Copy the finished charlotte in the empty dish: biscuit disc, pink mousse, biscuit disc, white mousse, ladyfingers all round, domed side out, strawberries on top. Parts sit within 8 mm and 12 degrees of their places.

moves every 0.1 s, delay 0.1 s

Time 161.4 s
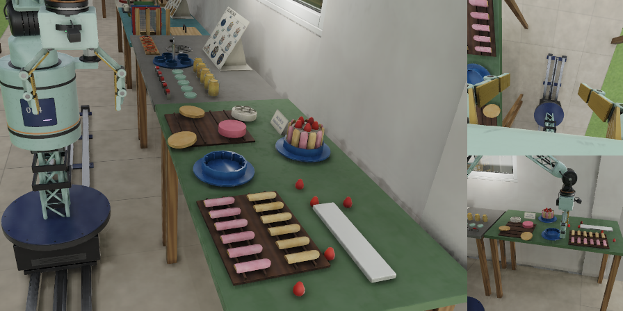C528 R415608505499600499404499471176e364470599

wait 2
R500500501 B501500500
R499500502 B502500500
R499500503 B503500500
R499500504 B503500500
R499500504 B504500500
R499500505 B505500500
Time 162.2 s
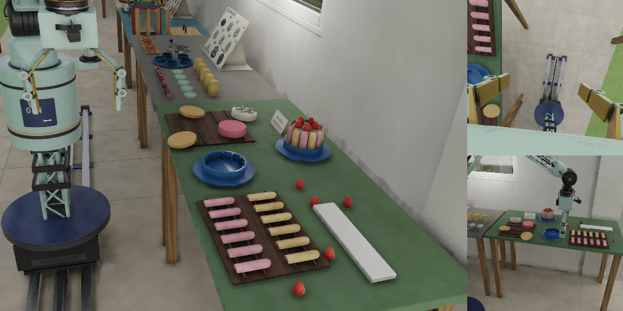C528 R415608505499600499404499471176e364469599

R499500505 B506500500
R498500506 B507500500
R498500507 B508500500
R498500508 B508500500
R498499508 B509500501
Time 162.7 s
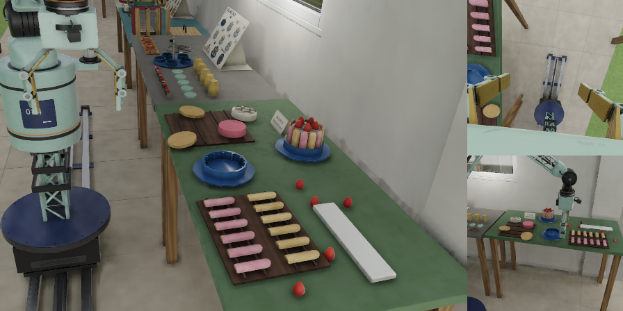C528 R415609505499600499404499471176e364467597

R497499509 B510500501
R497500510 B510500500
R496501510 B511500500
R496500511 B512500500
R497500511 B512500500
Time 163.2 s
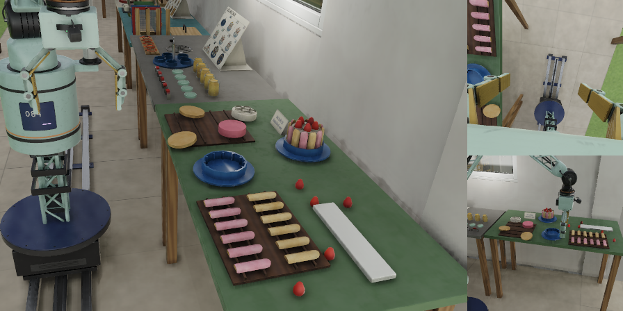C528 R415608506499600499404499471176e364465596

R497499513 B513500500
R496500513 B513500500
R496501512 B514500500
R496500514 B515500500
R496499514 B515500501
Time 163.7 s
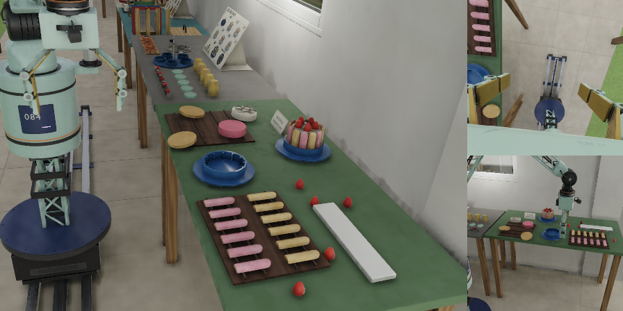C528 R415609505499600499404499471176e365461594

R496500514 B515500501
R496499515 B515500500
R496500515 B516500500
R495499515 B517500500
R495500516 B517500500
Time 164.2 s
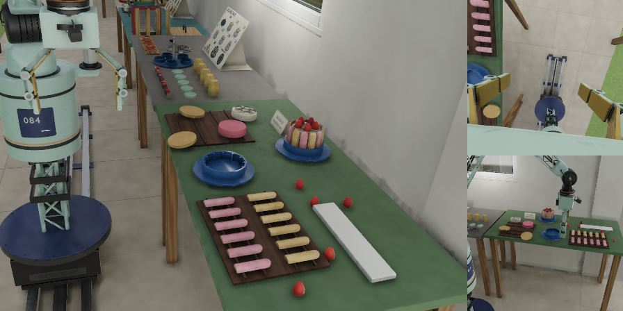C528 R416608505500600499404499471176e365457591

R495500516 B517500500
R496500516 B517500501
R496500515 B517500501
R495500516 B517500500
R494499516 B517500500
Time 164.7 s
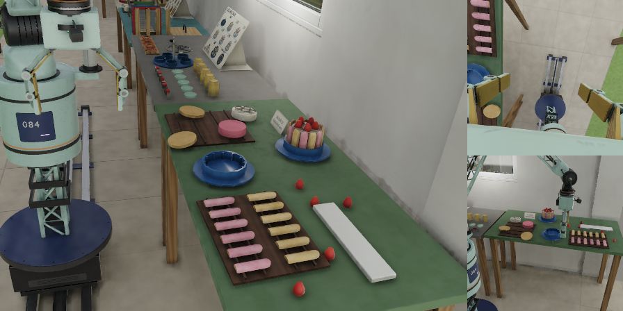C528 R416609505499600499404499471176e366454588

R495499516 B517500500
R495500516 B517500500
R496501516 B517499500
R495500516 B517499501
R495499516 B517501501
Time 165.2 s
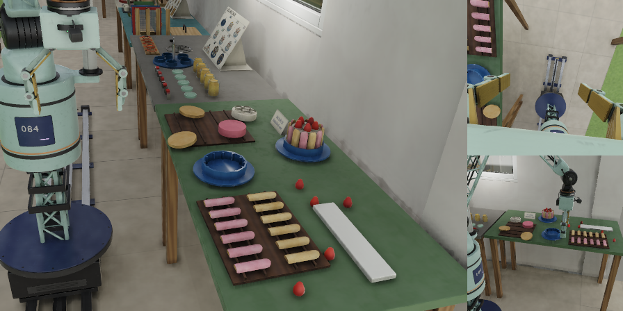C528 R416609505499600499404499471176e366450585

R496500516 B517501500
R496500515 B516499500
R495500514 B516499500
R496500515 B516500500
R496500514 B515500501
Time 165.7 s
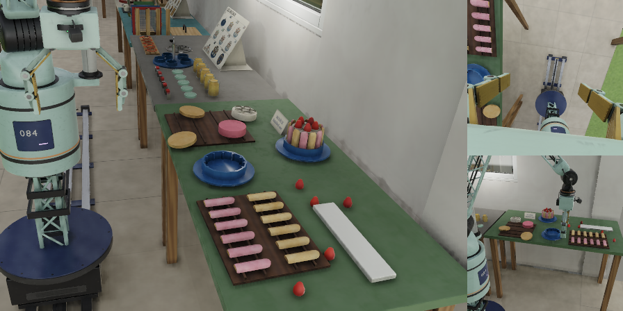C528 R416608505500600499404499471176e366447582

R495499514 B515500501
R496499514 B514500500
R496501513 B514500500
R496500512 B513500500
R497500512 B513500500
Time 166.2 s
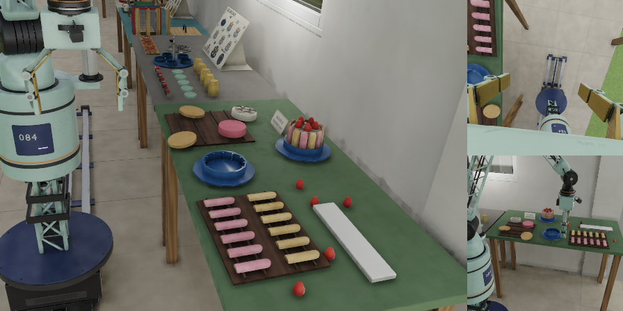C528 R416609505499600499404499471176e366445579

R496500512 B512500500
R497500511 B512500500
R497500510 B511500500
R497500509 B511500501
R497499509 B510500501
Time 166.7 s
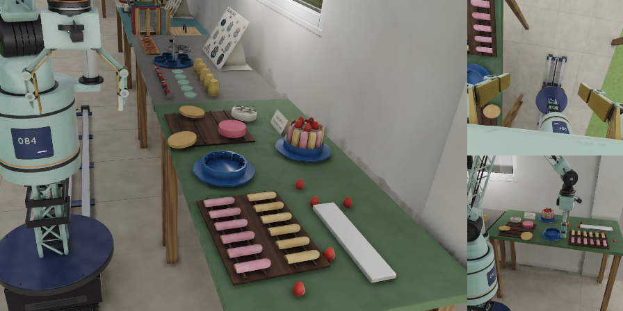C528 R417609505499600499404499470176e366443577

R498499508 B509500500
R497500508 B508500500
R498500507 B507499500
R498500506 B506500500
R498500505 B506501500
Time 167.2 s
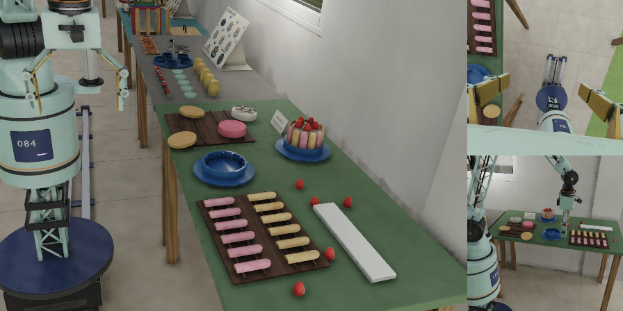C528 R417608505499600499405499470176e366442576

R500501505 B505500500
R498500503 B504499500
R499500504 B504499500
R499500503
B502501500
